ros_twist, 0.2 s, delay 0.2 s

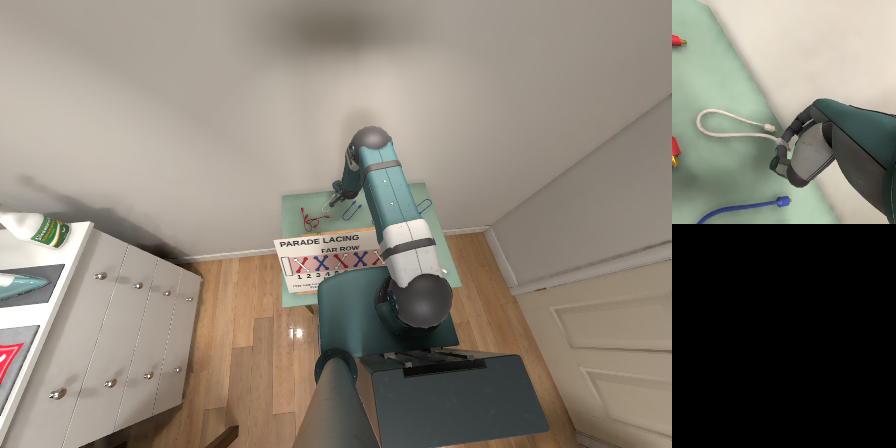R 626 85 30, 4 -12 -99, 95 30 0, 1, tips 18 35 106, 19 56 108, 6 45 63. Base. Head -6 63. Camera 3 167 965, 45 -4 -89, -10 -100 0

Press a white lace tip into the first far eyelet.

twist: {linear: {x: -0.204, y: -0.144, z: -0.008}, angular: {x: -0.29, y: -0.09, z: 0.15}}
gripper: {position: 0.000}
thumb: {thumb_x: -0.007, thumb_y: -0.001, thumb_z: 0.004}
index: {index_x: 0.000, index_y: 0.000, index_z: 0.000}
middle: {middle_x: 0.000, middle_y: 0.005, middle_z: 0.001}
cmd_vel: {linear: {x: 0.000, y: 0.000}, angular: {z: 0.00}}
head: {pan: 0.00, tilt: 0.00}
